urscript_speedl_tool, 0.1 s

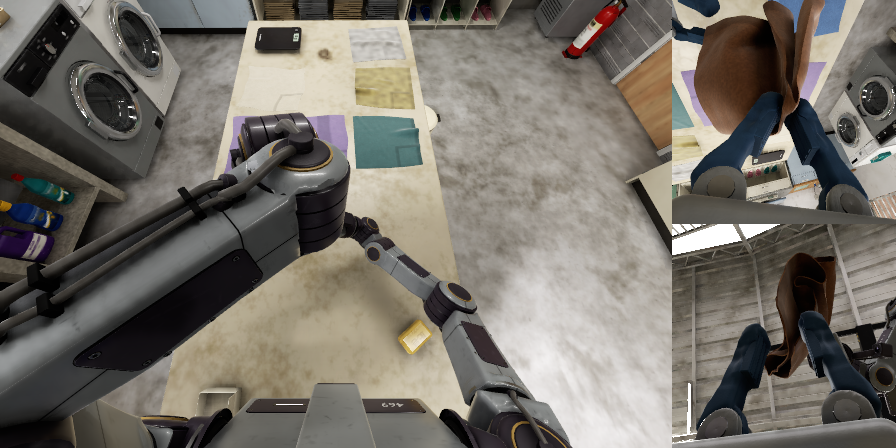R -62 497 213, -81 -58 0, 1 0 -100, 22. L -107 336 188, -31 91 26, -94 -34 9, 3. Base. Head 0 69. Camera 1529, 0 93 36, 100 0 0

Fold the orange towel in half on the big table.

speedl(in_tool([0.001, 0.002, 0.021, 0.00, 0.00, 0.00]), a=5) # right
rq_move(176) # right
speedl(in_tool([0.000, 0.000, 0.000, 0.00, 0.00, 0.00]), a=5) # left
rq_move(255) # left
set_base([0.000, 0.000, 0.00])
set_head([0.00, 0.00])
